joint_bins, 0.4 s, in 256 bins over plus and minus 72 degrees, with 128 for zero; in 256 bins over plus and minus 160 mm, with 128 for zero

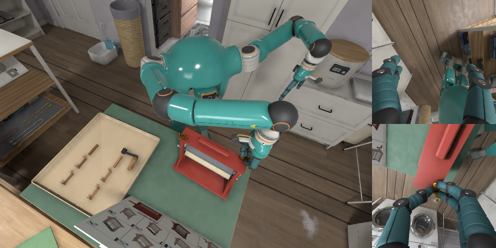R joints 126 31 -69 61 102 -106 -101, 544 6 237, 0 -1 -100, -95 33 0, 5, tips 0 -10 145, 12 11 145, -12 13 147. L joints 113 137 -74 136 -62 97 -38, 240 420 182, 0 0 -100, 42 -91 0, 126, tips 0 75 145, 12 -74 147, -12 -74 147. Torso joints 429. Base. Camera 727 -286 782, -55 19 -81, 26 96 5

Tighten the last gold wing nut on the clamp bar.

129 129 126 129 130 129 156 0 128 129 127 128 127 128 128 127 127 128 128 128 128 128 128 128 255 128 128 128 128 128 128 128 128 128 128 128 128 128
